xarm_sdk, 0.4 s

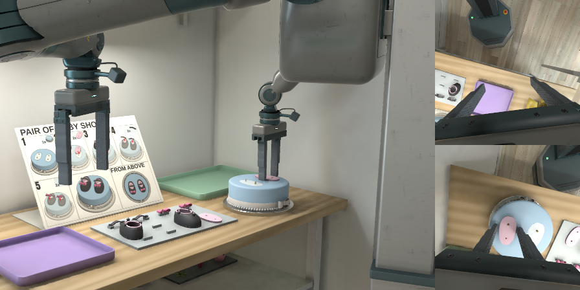R 328 -666 96, -1 -1 -100, 33 94 -1, 57. L 504 137 265, 0 0 -100, 0 100 0, 128. Base. Camera -131 1167 549, 32 -93 -19, -94 -33 2
right.set_servo_cartesian([328.1, -665.8, 96.2, -179.3, -0.2, 160.8])
right.set_gripper_position(381)
left.set_servo_cartesian([503.6, 136.9, 265.5, 179.9, -0.1, -180.0])
left.set_gripper_position(850)
base.move(0.0, 0.0, 0.0)

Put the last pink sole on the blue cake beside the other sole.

right.set_servo_cartesian([347.9, -621.7, 114.6, -179.3, -0.3, 158.2])
left.set_servo_cartesian([503.5, 136.8, 265.6, 180.0, -0.2, -180.0])
